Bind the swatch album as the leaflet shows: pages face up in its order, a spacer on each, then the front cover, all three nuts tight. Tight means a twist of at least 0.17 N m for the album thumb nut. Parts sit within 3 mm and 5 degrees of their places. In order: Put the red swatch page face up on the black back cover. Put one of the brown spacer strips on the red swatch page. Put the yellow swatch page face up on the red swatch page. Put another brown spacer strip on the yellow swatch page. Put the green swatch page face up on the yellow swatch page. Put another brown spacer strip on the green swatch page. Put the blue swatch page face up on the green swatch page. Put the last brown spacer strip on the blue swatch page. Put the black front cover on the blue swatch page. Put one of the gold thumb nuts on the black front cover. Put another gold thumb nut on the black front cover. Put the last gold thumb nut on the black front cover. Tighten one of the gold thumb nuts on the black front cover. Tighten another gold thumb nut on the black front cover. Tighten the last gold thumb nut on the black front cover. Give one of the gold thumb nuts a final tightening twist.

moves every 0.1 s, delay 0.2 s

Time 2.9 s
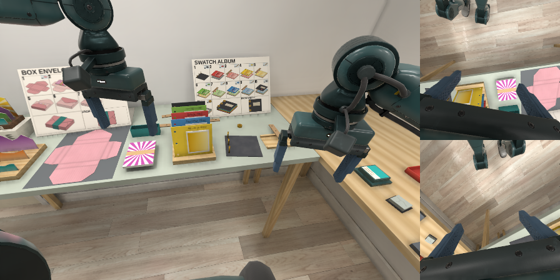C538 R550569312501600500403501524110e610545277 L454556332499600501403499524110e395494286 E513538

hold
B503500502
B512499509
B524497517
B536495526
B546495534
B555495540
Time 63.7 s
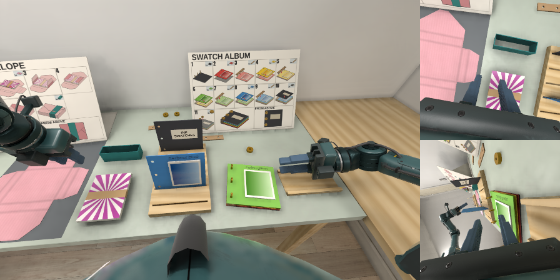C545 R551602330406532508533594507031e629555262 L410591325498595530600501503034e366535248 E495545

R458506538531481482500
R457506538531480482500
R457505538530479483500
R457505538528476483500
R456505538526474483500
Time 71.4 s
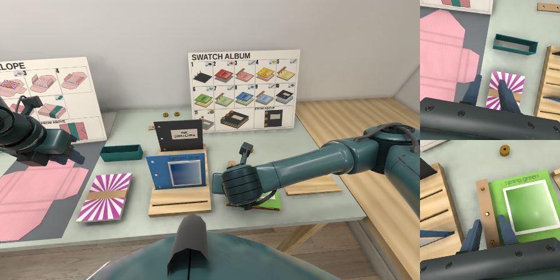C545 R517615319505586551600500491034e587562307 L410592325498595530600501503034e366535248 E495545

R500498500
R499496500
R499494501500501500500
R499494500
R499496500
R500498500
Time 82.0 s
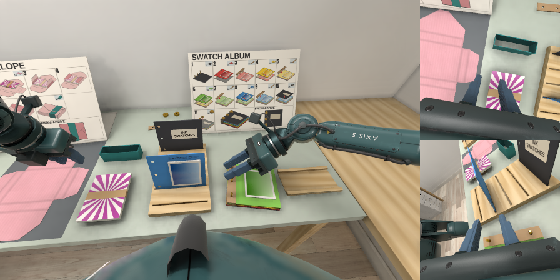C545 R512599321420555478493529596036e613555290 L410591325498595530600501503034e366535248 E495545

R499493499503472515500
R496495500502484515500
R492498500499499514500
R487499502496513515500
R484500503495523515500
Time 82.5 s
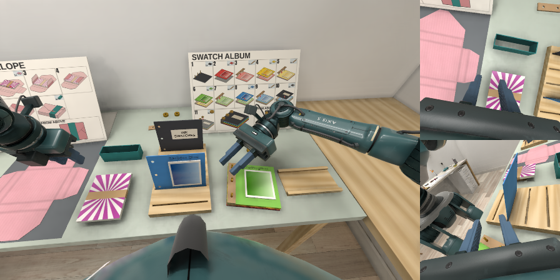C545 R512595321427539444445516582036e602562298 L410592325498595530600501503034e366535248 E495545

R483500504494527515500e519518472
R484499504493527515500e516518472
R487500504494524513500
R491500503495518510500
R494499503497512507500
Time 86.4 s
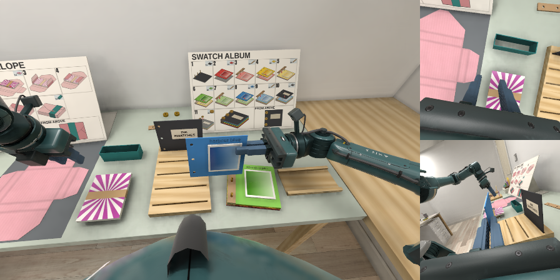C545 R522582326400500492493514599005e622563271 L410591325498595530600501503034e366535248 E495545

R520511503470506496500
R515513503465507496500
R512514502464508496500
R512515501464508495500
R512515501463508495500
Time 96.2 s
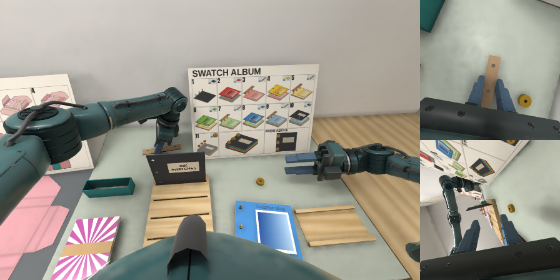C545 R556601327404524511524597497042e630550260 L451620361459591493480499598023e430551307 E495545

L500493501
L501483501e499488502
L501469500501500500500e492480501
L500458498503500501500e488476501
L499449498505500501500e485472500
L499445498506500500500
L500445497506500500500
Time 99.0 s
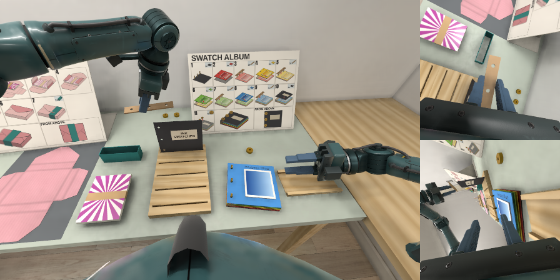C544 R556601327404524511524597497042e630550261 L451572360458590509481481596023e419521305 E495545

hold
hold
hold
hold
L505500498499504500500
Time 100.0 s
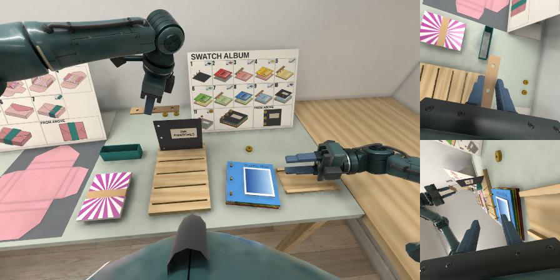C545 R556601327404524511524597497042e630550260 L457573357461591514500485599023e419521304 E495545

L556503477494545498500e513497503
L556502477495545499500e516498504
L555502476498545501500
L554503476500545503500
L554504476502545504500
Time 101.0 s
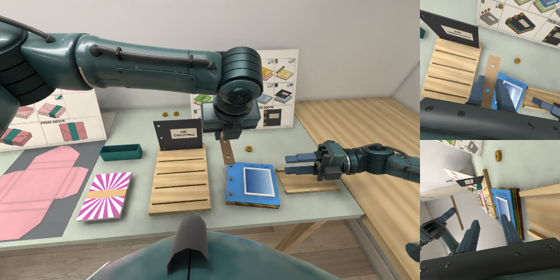C545 R556601327404524511524597497042e630550260 L512579333500591541600498504023e436521307 E495545

L506547498
L502548500
L500541500
L499532499
L499520500
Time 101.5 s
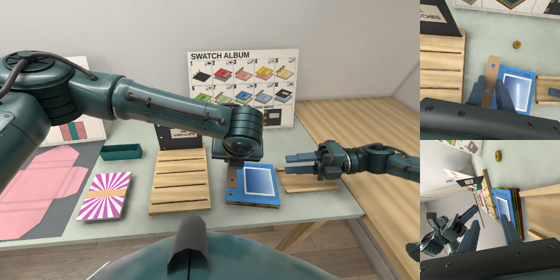C545 R556601327404524511524597497042e630550260 L517602330504591541600500490023e442533309 E495545

L499512500
hold
hold
hold
hold
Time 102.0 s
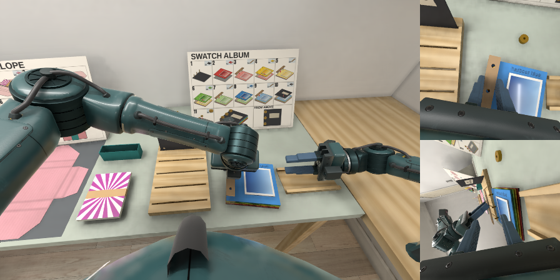C545 R556601327404524511524597497042e630550260 L517608330504591542600500490023e442536309 E495545

hold
L499500501
hold
hold
L500500500500501500500
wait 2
L501500499
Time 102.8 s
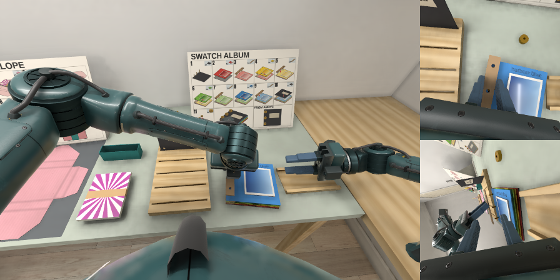C545 R556601327404524511524597497042e630550260 L517608330505591542599500489023e442536309 E495545

L501501499
L503503498
L503505498
L502506499
L501506500
L501505500
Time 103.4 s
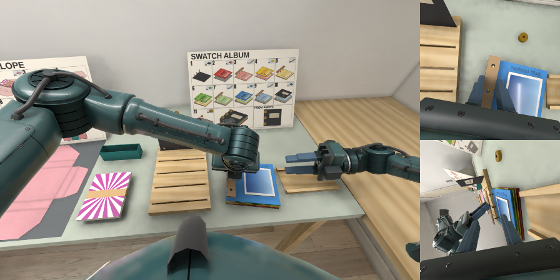C545 R556601327404524511524597497042e630550260 L517609330505591542599500490023e443537309 E495545

L501503500
L500502500
hold
hold
hold
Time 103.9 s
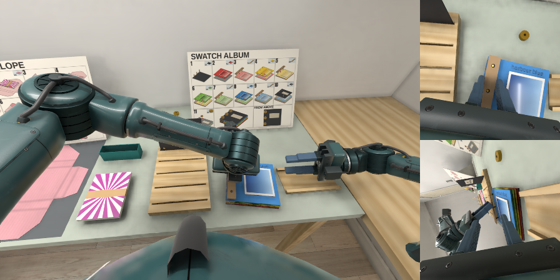C545 R556601327404524511524597497042e630550260 L518611330505591542599500489023e443538309 E495545

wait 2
L499501500
L499502500
L499504500
L500506500
L500506500
L500504500
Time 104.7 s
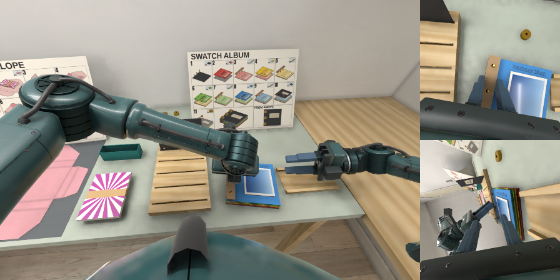C545 R556601327404524511524597497042e630550260 L517613330505591542599500489023e443539309 E495545

L500504501
hold
hold
hold
L500500500500500500515
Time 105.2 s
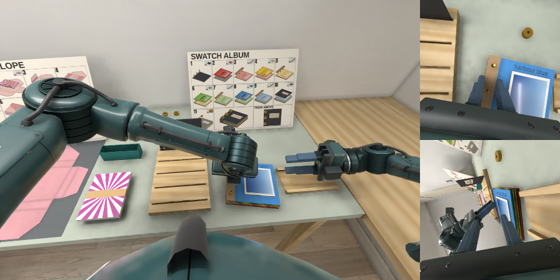C545 R556601327404524511524597497042e630550260 L517614330505591541599500489023e443540309 E495545

L500500500500500500511
hold
hold
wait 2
R496499503504498500500 L499491497
R490498507509496499494 L496483494
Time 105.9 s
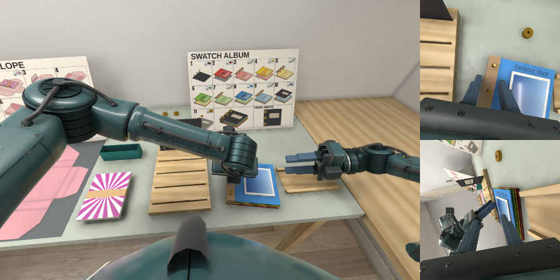C545 R556601327404524511524597497042e630550260 L517614330505591541599500489034e443540309 E495545

R480497514517492498500 L482480494
R472496520524489497500 L465482494499499500500
R464495526531485497500 L450485497498498500500
R460494531535483497500 L443489500498497500500e445485489
R456494531537482496500 L440491504497497501500
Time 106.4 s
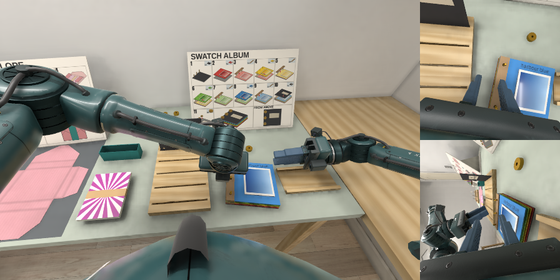C545 R547600333403525505525593527036e627554266 L508606327505591541600499490034e435535309 E495545

R455493531538482496500 L440490507497498501500
R455493529538483496500e466508540 L441490511498498501500
R456494530538483497500e463505538 L441491513498498500500
R457495529536484498500 L441492513498497500500
R458495527533486501500 L439492511498497501500
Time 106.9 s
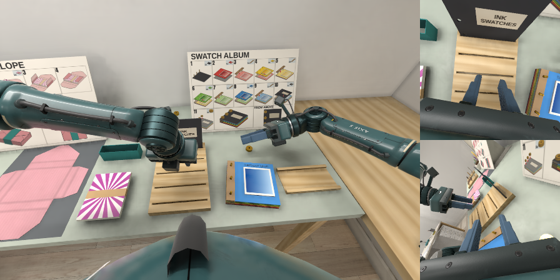C545 R522597352406534492509546588036e608564291 L474601332502593537600500495034e401528297 E495545

R461496520525491508500 L440491507498498501500
R464498513517495515500 L438490504498498501500
R470500505508499521500 L439491499498498501500
R476500500501501524500 L440492495498498501500
R485500499499502519500 L443492487498498500500e472500451
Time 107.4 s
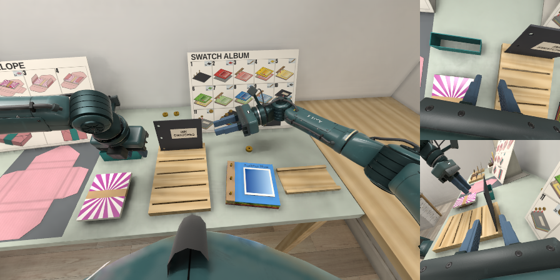C545 R504595361404525490492508599036e593570300 L445596335501594534600500498034e383528281 E495545

R490499499499502513500 L444490482498497501500e475503449
L451490480498498501500e480507452
L459493481498498501500e486510460
L472496487e491506471
L483498492
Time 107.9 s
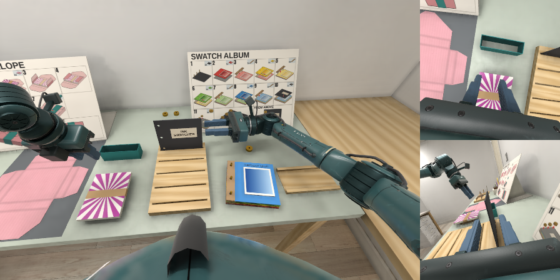C545 R497595361400500492492506599036e584580298 L415591327499595531600501502034e367531252 E495545

L492499497
hold
hold
hold
hold
hold
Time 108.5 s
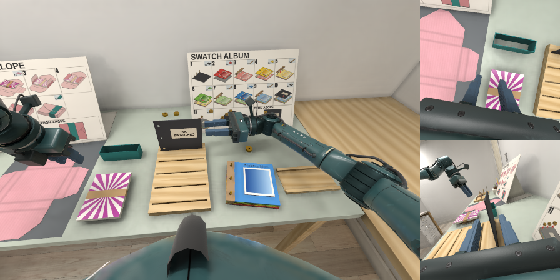C545 R498595361400500492492507599036e584580298 L410591325498595530600501503034e366532247 E495545

R499500501
hold
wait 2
R495501498501500501500
R488501496503499501484
R481501495
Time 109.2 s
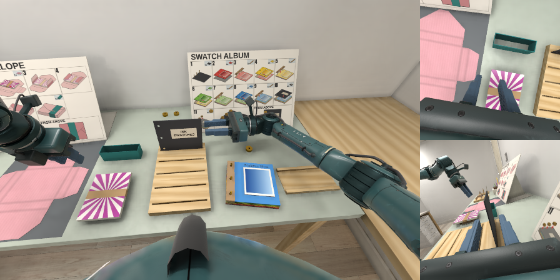C545 R497595361400500492492506599036e584580299 L410591325498595530600501503034e366532248 E495545

R479500496502500500500
R482500497
R487500498
R493500500
hold
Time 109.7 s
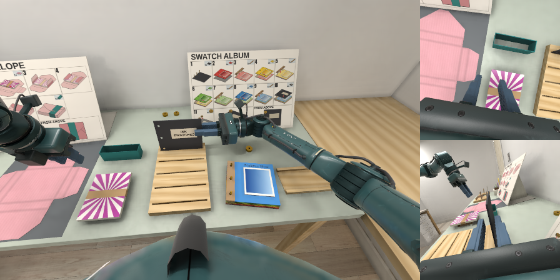C545 R488595359400500492492503600020e580582299 L410591325498595530600501503034e366532248 E495545

hold
R501500500500500500480
hold
hold
hold
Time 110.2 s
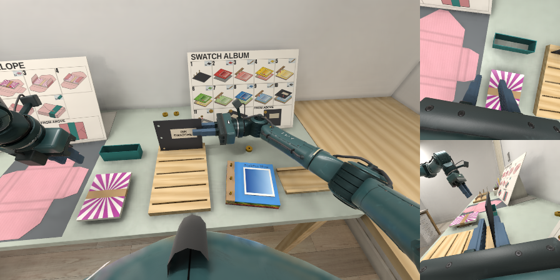C545 R487595359400500492492503600012e579582299 L410591325498595530600501503034e366532248 E495545

hold
hold
R500495500
R500490501
R502481501
R507476501
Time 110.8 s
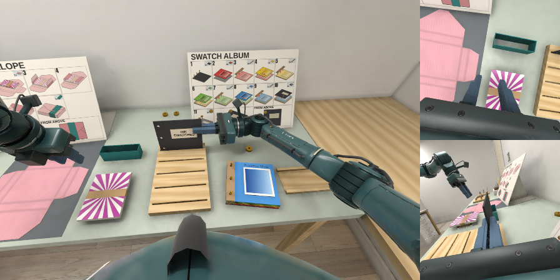C545 R487594359400500492492503600002e579582299 L410591325498595530600501503034e366532248 E495545

R520475502
R533479503e525487498
R546486505
R553492506 L500500500
R557495506499500500500
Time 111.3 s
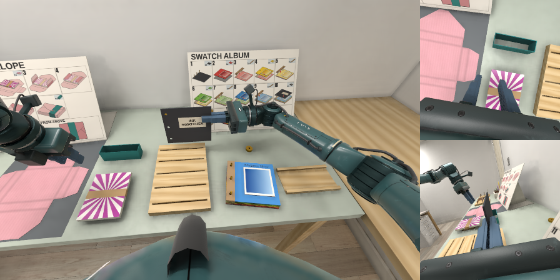C545 R497583360400500492492503600002e587577299 L410591325498595530600501503034e366532248 E495545

R555498503497500500500
R549501497491501500500
R540505490484503499500
R530509482475505497500
R521511477468506496500
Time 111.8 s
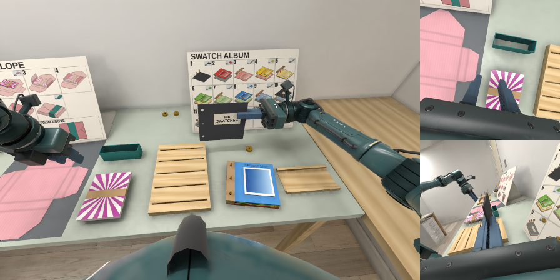C545 R525582360400500493493512599002e600573294 L410591325498595530600501503034e366532247 E495545

R516514474464507496500e532486471
R515515473462508496500
R515516472461508496500
R516517471461507496500
R515516471462507496500
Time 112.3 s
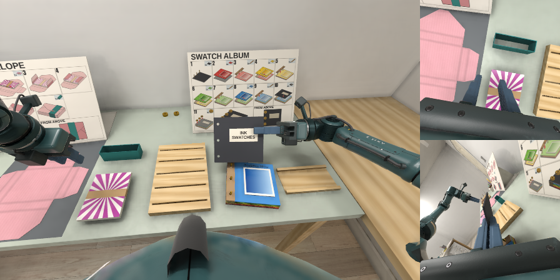C545 R536589346400507506509572569002e619566276 L410591325498595530600501503034e366532247 E495545

R514515471463507495500
R513516472464507495500
R511516475467506496500
R508517483476504498500
R505516491488502499500
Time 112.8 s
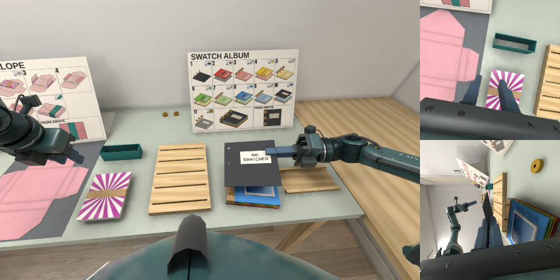C545 R542597333402519510520597515002e626558267 L410591325498595530600501503034e366532248 E495545

R502513497495501500500
R500509498
R500505500
hold
hold
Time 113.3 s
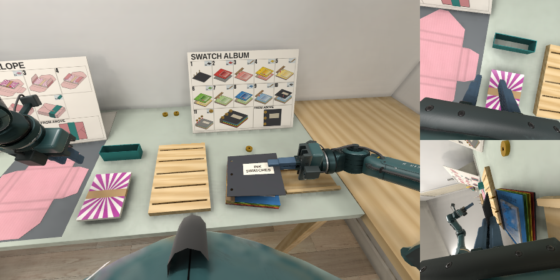C545 R544603329403521510521598497002e627557264 L410591325498595530600501503034e366532248 E495545

hold
R500502499501500499500
R499504499
R499506500500501499500
R500507501
R501506500
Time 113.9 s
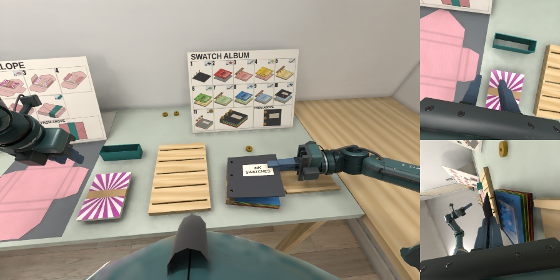C545 R544605329403522510522597498002e627558265 L410591325498595530600501503034e366532248 E495545

R500504500
R500502500
hold
R500500500
hold
hold
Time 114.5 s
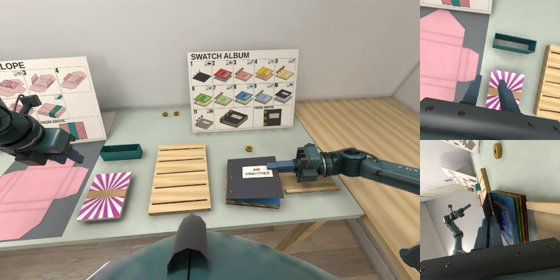C545 R544607329403523511522597498002e627558265 L410591325498595530600501503034e366532248 E495545

R499501500500500501500
R499502500500499501514
R499502500500499501513
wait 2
R500500500500500500516
R499500500
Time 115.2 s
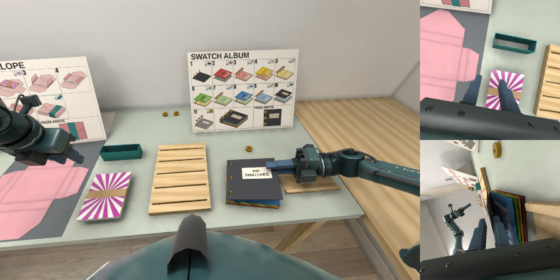C545 R544607329403521510521598498015e626559265 L410591325498595530600501503034e366532247 E495545

hold
hold
hold
hold
R503500499
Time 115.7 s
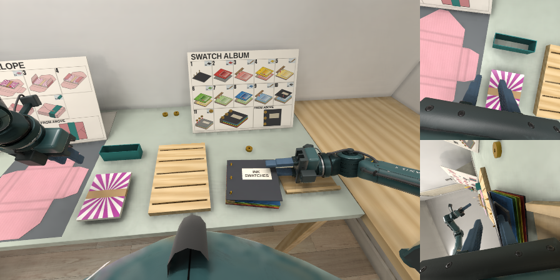C545 R543607329403521510521598498031e626559265 L410591325498595530600501503034e366532248 E495545

R508500499
R515500498
R520497498500500500513
R523489499501498498500
R520482501504495496500
R507487507511485489500
